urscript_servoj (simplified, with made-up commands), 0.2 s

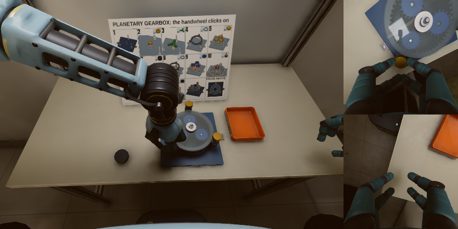R joints 7 147 -36 130 -46 45 158, 300 -432 137, 0 0 -100, 94 35 0, 27, tips 19 -22 131, 19 22 131, -19 22 131, -19 -22 131. L joints 120 15 -118 120 -72 60 -28, 330 10 98, 0 -1 -100, -51 -86 1, 19, tips 19 18 130, 19 -17 130, -19 -4 127, -19 6 126. Torso joints 698. Base. Head -1 56. Camera 125 -5 537, 56 -1 -83, -2 -100 0
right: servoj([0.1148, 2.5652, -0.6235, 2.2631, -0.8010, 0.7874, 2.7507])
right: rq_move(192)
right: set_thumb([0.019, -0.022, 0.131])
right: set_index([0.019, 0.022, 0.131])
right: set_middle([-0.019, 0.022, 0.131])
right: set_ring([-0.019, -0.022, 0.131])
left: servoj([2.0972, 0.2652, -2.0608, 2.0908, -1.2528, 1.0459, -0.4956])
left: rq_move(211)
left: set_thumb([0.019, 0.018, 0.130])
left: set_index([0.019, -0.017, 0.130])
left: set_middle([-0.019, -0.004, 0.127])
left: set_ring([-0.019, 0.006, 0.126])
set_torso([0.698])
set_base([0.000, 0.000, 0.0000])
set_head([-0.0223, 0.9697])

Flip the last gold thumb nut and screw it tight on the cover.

right: servoj([0.1148, 2.5677, -0.6221, 2.2659, -0.8013, 0.7863, 2.7532])
left: servoj([2.0356, 0.3287, -2.0222, 2.0905, -1.3111, 1.1130, -1.1534])
left: rq_move(246)
left: set_thumb([0.019, -0.009, 0.117])
left: set_index([0.019, 0.020, 0.107])
left: set_middle([-0.019, 0.022, 0.108])
left: set_ring([-0.019, -0.019, 0.109])
set_base([0.000, 0.000, -0.0001])
